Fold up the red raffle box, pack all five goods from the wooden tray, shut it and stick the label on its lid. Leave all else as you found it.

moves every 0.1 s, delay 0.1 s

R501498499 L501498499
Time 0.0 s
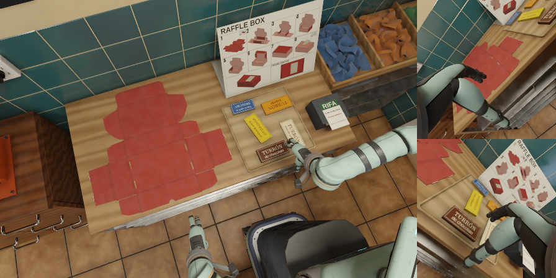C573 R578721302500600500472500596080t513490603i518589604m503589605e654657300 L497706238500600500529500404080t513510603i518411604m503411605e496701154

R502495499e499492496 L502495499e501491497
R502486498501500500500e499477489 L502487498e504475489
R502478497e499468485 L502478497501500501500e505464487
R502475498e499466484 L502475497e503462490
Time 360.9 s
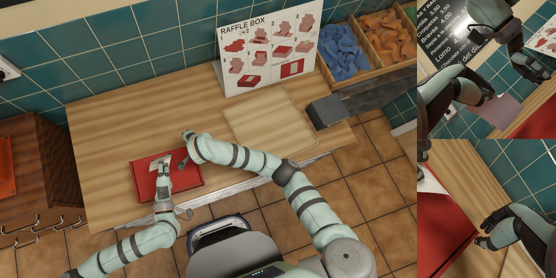C573 R489721312506599487456514589017t513524605i517554605m504554605e566701283 L469708291490559580505580441000t510461602i517457604m504447606e411700204

L500499499497505503500
hold
L501499499500501500500
hold
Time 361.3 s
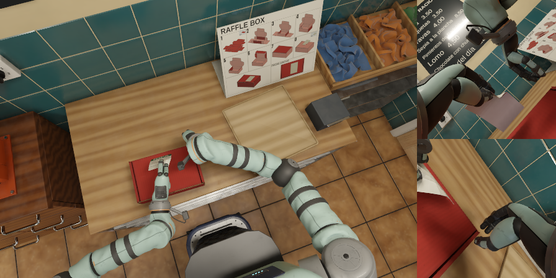C573 R489721312506599487456514589017t513524605i517554605m504554605e566701283 L468708291492561579499579438000t510461602i517457604m504447606e407694204

hold
L501504500
L502510500
L502511500
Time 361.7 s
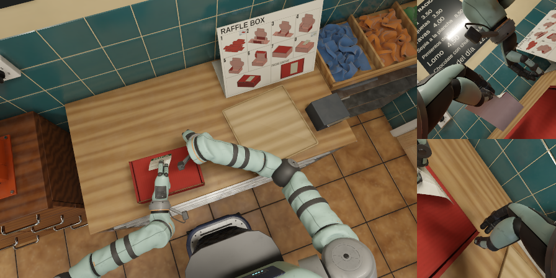C573 R489721312506599487456514589017t513524605i517554605m504554605e566701283 L468710291493561579498579438000t510461602i517457604m504447606e407695203

L501510499
L502511495
L504512490
L504513489
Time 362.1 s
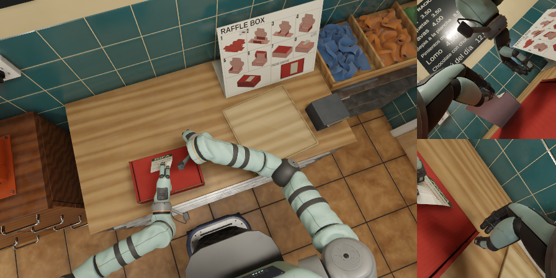C573 R489721312506599487456514589017t513524605i517554605m504554605e566701283 L469716290493561579498579439000t510461602i517457604m504447606e408698202

L503513491
L503513493
L503512494
L502512495
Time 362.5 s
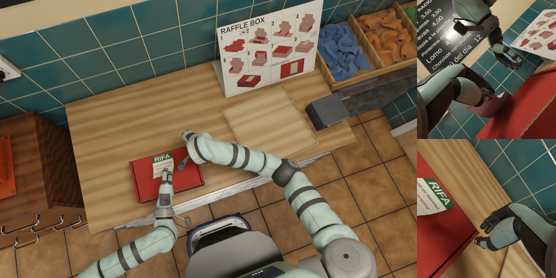C573 R489721312506599487456514589017t513524605i517554605m504554605e566701283 L470723286493561579498579439000t510461602i517457604m504447606e410702197

L502511497
L502506498
hold
hold
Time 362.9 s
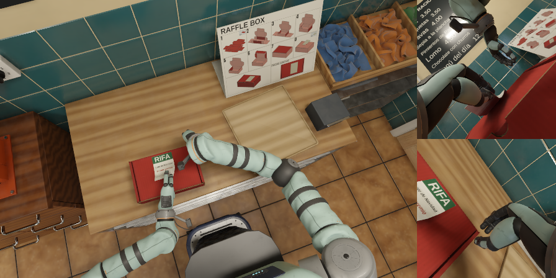C573 R489721312506599487456514589017t513524605i517554605m504554605e566701283 L470726285493561579498579439000t510461602i517457604m504447606e411704196

L502498497
L502498495
L502499495
L503499495
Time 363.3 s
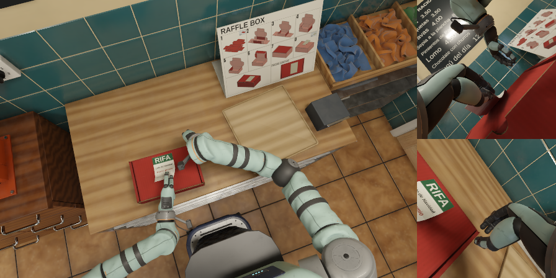C573 R489721312506599487456514589017t513524605i517554605m504554605e566701283 L470726284493561579498579438000t510461602i517457604m504447606e411704195

hold
hold
L501498499
hold
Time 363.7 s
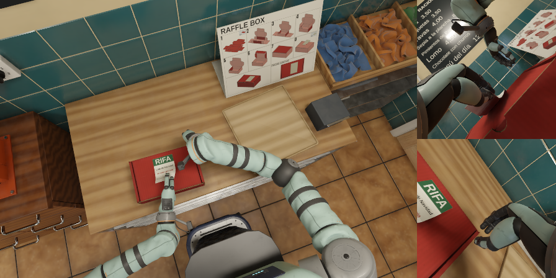C573 R489721312506599487456514589017t513524605i517554605m504554605e566701283 L471726283493561579498579439000t510461602i517457604m504447606e411704195

R499499498
R486502490502501501500
R472504482505502502500
R466505479506502503500
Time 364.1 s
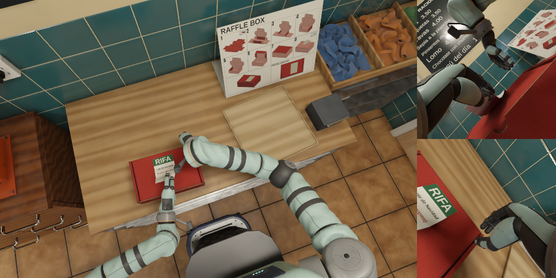C573 R482722308505599491457510590017t513524605i517554605m504554605e560701281 L471726283493561579498579438000t510461602i517457604m504447606e411704195

R466507479506501503500
R473511483505501503500 L501500500
R482514488504501503500 L502501500
R492513493 L502502500
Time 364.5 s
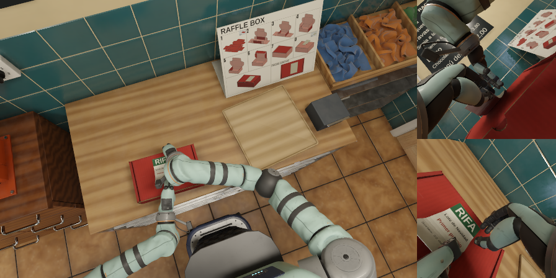C573 R470728301501600498459502591017t513524605i517554605m504554605e551704274 L471727283493561579498579439000t510461602i517457604m504447606e411705195

R499509497 L502502500
R502507500
R502506499500500500500
Rt500499500
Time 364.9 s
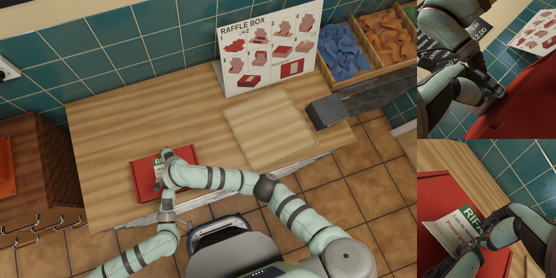C573 R469730301500600498459502591016t513525604i517554605m504554605e551706273 L471728283493561579498579439000t509461602i517457604m504447606e412705195

hold
R501499501
R499493500t500497501
R489490496e489490503
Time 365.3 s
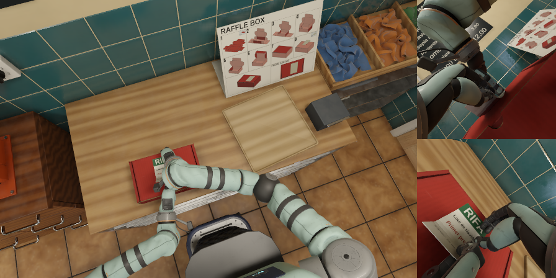C573 R469730301501600498459502591017t513524604i517554605m504554605e550705273 L471728283493561579498579438000t510460602i517457604m504447606e412705195

R479491492t500499500e482482503
R475496491e479480502
R477500492t500501500e481482500
R487504495e489490499
